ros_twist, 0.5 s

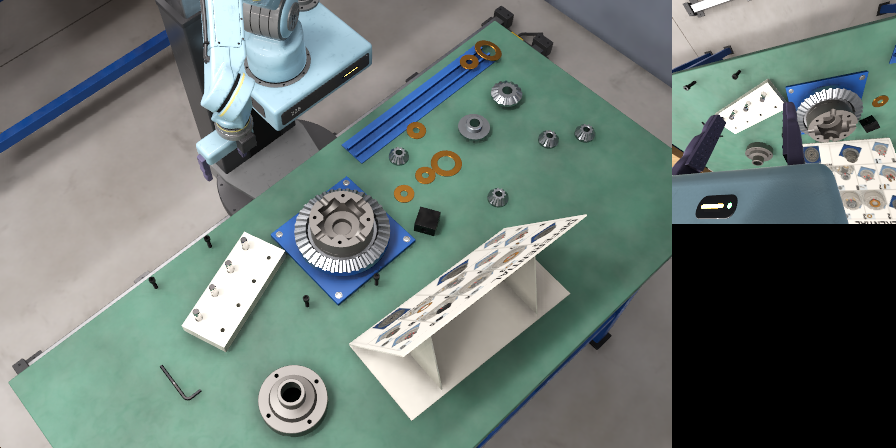R 373 -318 220, -6 0 -100, 0 100 0, 72. Base. Camera 1175 -712 1453, -39 30 -87, 66 75 -4

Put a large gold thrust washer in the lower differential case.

twist: {linear: {x: 0.129, y: 0.052, z: -0.052}, angular: {x: 0.01, y: 0.04, z: 0.00}}
gripper: {position: 0.072}
cmd_vel: {linear: {x: 0.000, y: 0.000}, angular: {z: 0.000}}
